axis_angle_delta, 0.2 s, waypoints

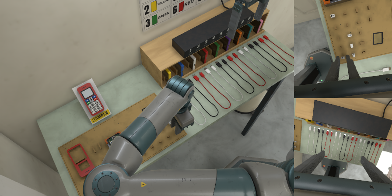R 514 -94 276, 0 0 -100, 0 -100 0, 128. L 441 280 43, 0 1 -100, 99 -17 0, 22. Base. Camera 155 559 904, 46 -27 -85, -60 -80 -7

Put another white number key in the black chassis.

right position: 0.0 0.0 0.0; rotation: 0.00 -1.00 0.05 0.1
left position: -0.2 -1.1 -1.7; rotation: -0.11 -0.04 0.99 4.6
base: 0.0 0.0 0.0
